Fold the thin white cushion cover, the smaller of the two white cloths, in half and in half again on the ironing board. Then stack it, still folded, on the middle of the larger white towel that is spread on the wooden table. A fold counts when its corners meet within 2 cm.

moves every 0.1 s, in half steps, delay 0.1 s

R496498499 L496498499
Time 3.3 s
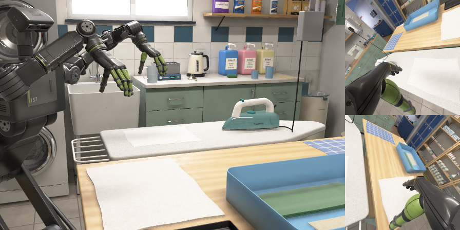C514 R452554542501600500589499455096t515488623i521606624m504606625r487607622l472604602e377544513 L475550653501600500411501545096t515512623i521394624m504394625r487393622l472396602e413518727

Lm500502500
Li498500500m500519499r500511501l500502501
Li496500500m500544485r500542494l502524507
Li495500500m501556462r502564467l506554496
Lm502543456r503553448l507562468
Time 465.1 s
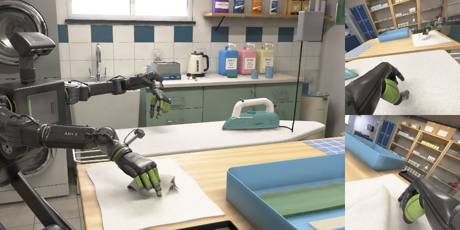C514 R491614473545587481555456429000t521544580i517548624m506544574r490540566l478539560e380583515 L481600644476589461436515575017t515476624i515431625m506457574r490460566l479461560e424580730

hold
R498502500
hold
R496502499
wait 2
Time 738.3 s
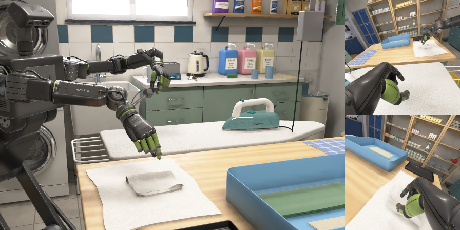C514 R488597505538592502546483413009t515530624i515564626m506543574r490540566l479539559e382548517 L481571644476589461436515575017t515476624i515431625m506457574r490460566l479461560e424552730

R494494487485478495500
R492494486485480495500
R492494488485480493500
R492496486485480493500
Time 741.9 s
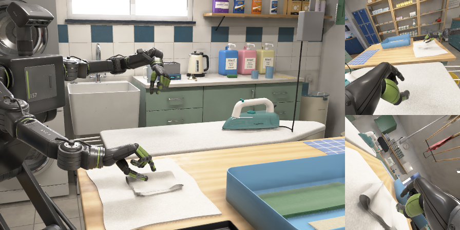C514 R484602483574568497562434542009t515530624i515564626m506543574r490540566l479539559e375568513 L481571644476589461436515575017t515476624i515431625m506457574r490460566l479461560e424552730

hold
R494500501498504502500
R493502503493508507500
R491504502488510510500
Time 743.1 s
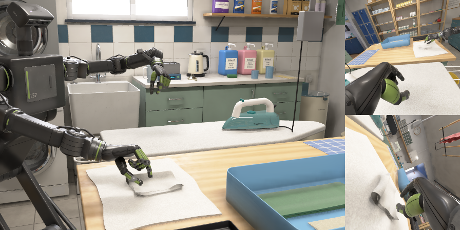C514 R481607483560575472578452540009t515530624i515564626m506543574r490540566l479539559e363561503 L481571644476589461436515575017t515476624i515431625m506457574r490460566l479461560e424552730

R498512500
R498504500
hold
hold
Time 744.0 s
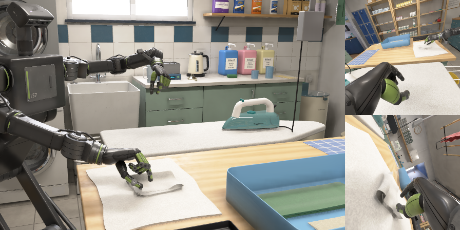C514 R481609483560575472578452540009t515530624i515564626m506543574r490540566l479539559e364563503 L481571644476589461436515575017t515476624i515431625m506457574r490460566l479461560e424552730

R496500499
hold
hold
R498498500
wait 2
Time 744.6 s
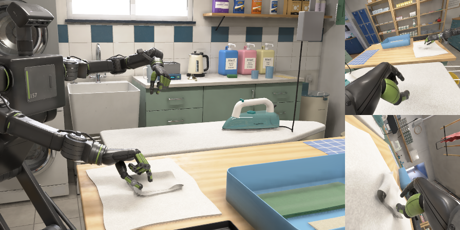C514 R481610483560575471578452540009t515530624i515564626m506543574r490540566l479539559e364563503 L481571644476589461436515575017t515476624i515431625m506457574r490460566l479461560e424552730

hold
hold
hold
R498498502
hold
hold
hold
R498500500
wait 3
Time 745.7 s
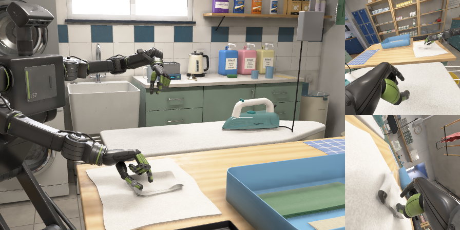C514 R481610483560575472578452540009t515530624i515564626m506543574r490540566l479539559e364564504 L481571644476589461436515575017t515476624i515431625m506457574r490460566l479461560e424552730

R496500499
hold
R498500500
hold
hold
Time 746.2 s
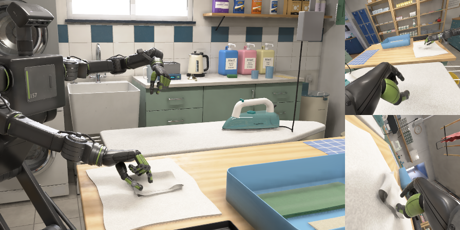C514 R481611483560575471579452540009t515530624i515564626m506543574r490540566l479539559e364564504 L481571644476589461436515575017t515476624i515431625m506457574r490460566l479461560e424552730

hold
R496498499
R496500499
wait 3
R498498498
R499498496
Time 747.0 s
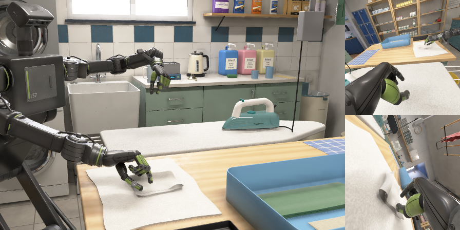C514 R481611483560575472578452540009t515530624i515564626m506543574r490540566l479539559e364564504 L481571644476589461436515575017t515476624i515431625m506457574r490460566l479461560e424552730

R502498492
R502498490t500500501
R500498492
R500498492
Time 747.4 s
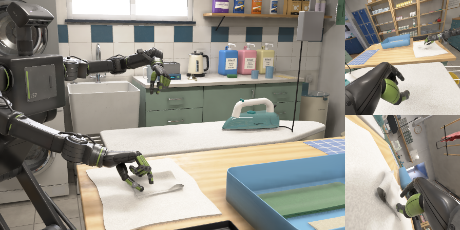C514 R482611482560575472578452540009t515530624i515564626m506543574r490540566l479539559e365565505 L481571644476589461436515575017t515476624i515431625m506457574r490460566l479461560e424552730

hold
Rt500499500
hold
hold
R498494500
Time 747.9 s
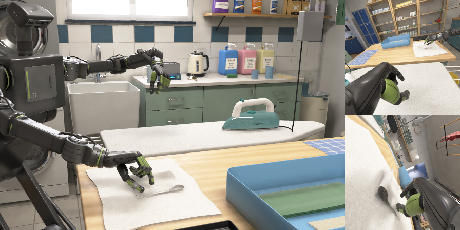C514 R482611481560575472578452540009t515530625i515564626m506543574r490540566l479539559e366565505 L481571644476589461436515575017t515476624i515431625m506457574r490460566l479461560e424552730

R498490500
R496484499
R496478499502498498500
R493470503505494497500
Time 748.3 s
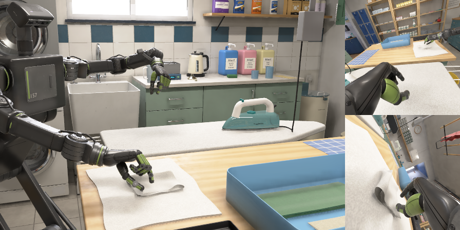C514 R482609481560575472578452540009t515530625i515564626m506543574r490540566l479539559e366564505 L481571644476589461436515575017t515476624i515431625m506457574r490460566l479461560e424552730

R488468508509488496500
R488468510511486496500
R488472508511486496500
R488478510511486494500
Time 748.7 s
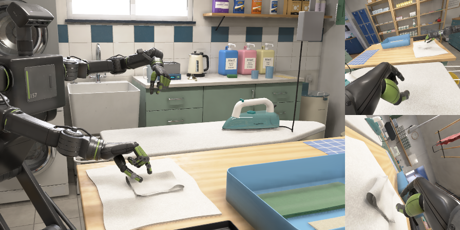C514 R481603483564575482574448543009t515530625i515564626m506543574r490540566l479539559e364562503 L481571644476589461436515575017t515476624i515431625m506457574r490460566l479461560e424552730

R486486508511486494500
R488492510513486494500
R490494508511486496500
R493498507507492497500
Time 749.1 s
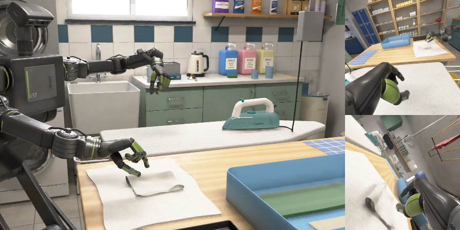C514 R479600485568573495567441545009t515530625i515564626m506543574r490540566l479539559e364563503 L481571644476589461436515575017t515476624i515431625m506457574r490460566l479461560e424552730

hold
hold
R496498499
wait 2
R500496502488492498500
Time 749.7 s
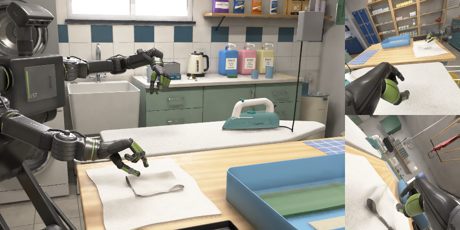C514 R478600486569573498565440545009t515530625i515564626m506543574r490540566l479539559e364564504 L481571644476589461436515575017t515476624i515431625m506457574r490460566l479461560e424552730

R503494507474486495500
R504492509471484494500
R502492509471482494500
R500492508471482494500
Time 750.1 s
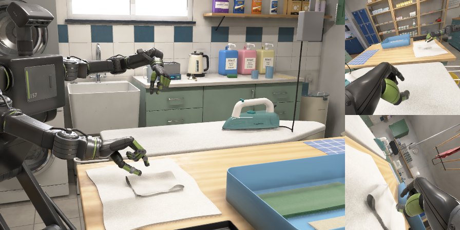C514 R479600486571570493559445559009t515530625i515564626m506543574r490540566l479539559e366563505 L481571644476589461436515575017t515476624i515431625m506457574r490460566l479461560e424552730

R500494510471482494500
R500494510471484494500
R500494510471484494500
R498494510471482494500
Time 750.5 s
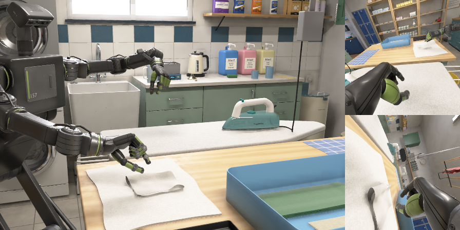C514 R480599488575565488548458577009t515530625i515564626m506543574r490540566l479539559e369562506 L481571644476589461436515575017t515476624i515431625m506457574r490460566l479461560e424552730

R498494510471482494500
R498496510470484496500
R500498512470484496500
R500496510471482494500
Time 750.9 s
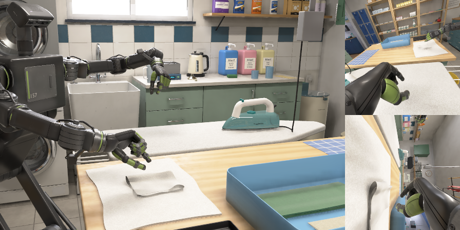C514 R481598490579559484536476590009t515530625i515564626m506543574r490540566l479539559e370560507 L481571644476589461436515575017t515476624i515431625m506457574r490460566l479461560e424552730

R498496508471482494500
R498498508473484495500
R500498508473484495500
R500498508471482494500
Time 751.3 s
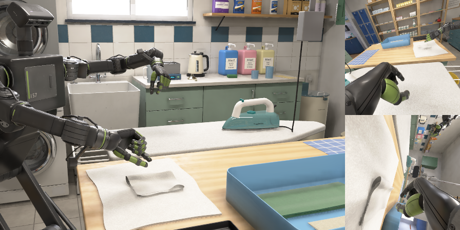C514 R481597492584552482524495597009t515530625i515564626m506543574r490540566l479539559e371559507 L481571644476589461436515575017t515476624i515431625m506457574r490460566l479461560e424552730

R501500506471482494500
R501500506471484494500
R501500506471484494500
R501500506471484494500
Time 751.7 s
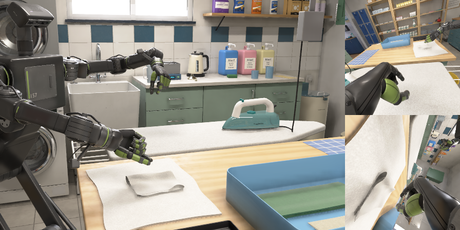C514 R482597493588544483511517598009t515530625i515564626m506543574r490540566l479539559e372558508 L481571644476589461436515575017t515476624i515431625m506457574r490460566l479461560e424552730

R501502506471484494500
R501502504471482494500
R503502505470482496500
R503502505472484497500
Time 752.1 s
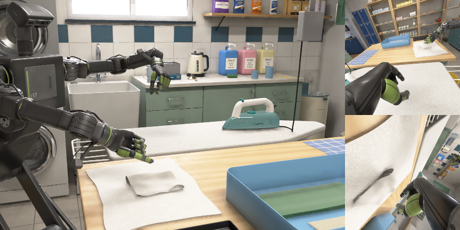C514 R484598495592536485500538593009t515530625i515564626m506543574r490540566l479539559e373557509 L481571644476589461436515575017t515476624i515431625m506457574r490460566l479461560e424552730

R503504505473484495500
R503504505471482494500
R504504503471484494500
R504502503471484494500
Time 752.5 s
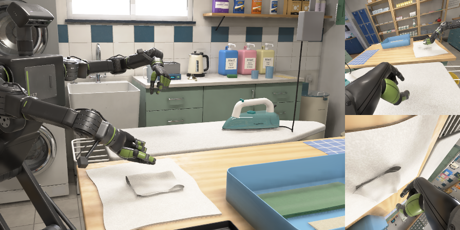C514 R485599496595530490490557582009t515530625i515564626m506543574r490540566l479539559e375556511 L481571644476589461436515575017t515476624i515431625m506457574r490460566l479461560e424552730

R504502503473484495500
R500500500482490497500
hold
hold
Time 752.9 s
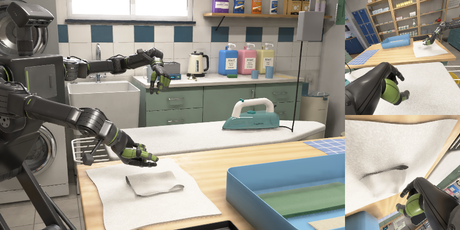C514 R487600496597525495485572568009t515530625i515564626m506543574r490540566l479539559e376556512 L481571644476589461436515575017t515476624i515431625m506457574r490460566l479461560e424552730

hold
hold
R497492506505502493500
R496488509509502483500
R497488507510504480500
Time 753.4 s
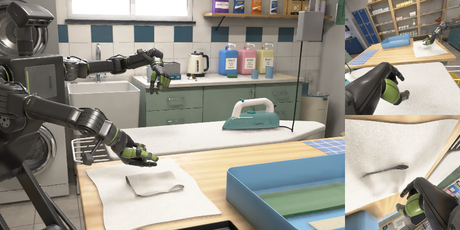C514 R487599497597523495487571569009t515530625i515564626m506543574r490540566l479539559e375556511 L481571644476589461436515575017t515476624i515431625m506457574r490460566l479461560e424552730

R497488507510504480500
R496490509510504481500
R496494509510504481500
R496498509510502481500
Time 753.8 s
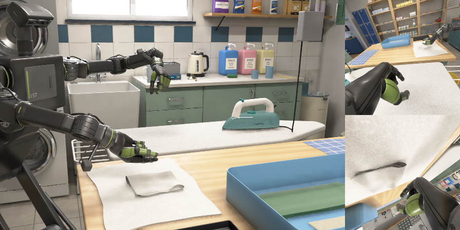C514 R487596499599510493499567574009t515530625i515564626m506543574r490540566l479539559e369560506 L481571644476589461436515575017t515476624i515431625m506457574r490460566l479461560e424552730

R496500509510502480500
R498502508510502481500
R497502506509504483500
R497502507507502487500
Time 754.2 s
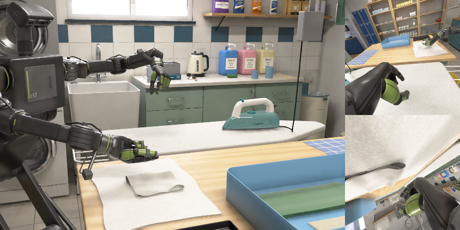C514 R487596500600497491509561579009t515530625i515564626m506543574r490540566l479539559e365567505 L481571644476589461436515575017t515476624i515431625m506457574r490460566l479461560e424552730

R497502504504502489500
hold
R498500502
hold
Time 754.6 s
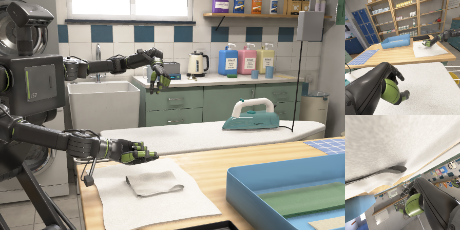C514 R487597501599489489515557581009t515530625i515564626m506543574r490540566l479539559e364571506 L481571644476589461436515575017t515476624i515431625m506457574r490460566l479461560e424552730

hold
R493484503
R489468504t500495500i500505500
R485454505t500483500i500516500
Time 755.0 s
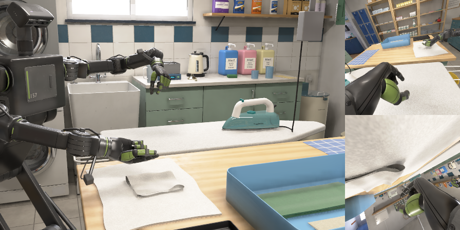C514 R486595502599489489515557581009t515530625i515564626m506543574r490540566l479539559e363571505 L481571644476589461436515575017t515476624i515431625m506457574r490460566l479461560e424552730

R480448506t500474500i499526500
R476446508i500521500
R474444509502502500500t500487499
R468442516505510507500
